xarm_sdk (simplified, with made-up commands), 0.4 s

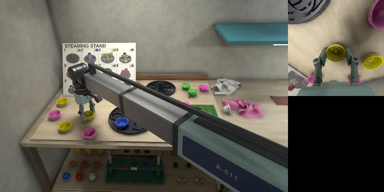R 858 -346 835, 0 0 -100, 9 100 0, 53. Base. Camera 272 268 1456, 35 -76 -55, -91 -40 -3
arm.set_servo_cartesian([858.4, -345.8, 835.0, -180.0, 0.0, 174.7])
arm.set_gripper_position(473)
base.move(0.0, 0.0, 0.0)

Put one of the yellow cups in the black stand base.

arm.set_servo_cartesian([857.4, -346.0, 840.2, -180.0, 0.0, 174.7])
arm.set_gripper_position(432)
base.move(0.0, 0.1, 0.0)
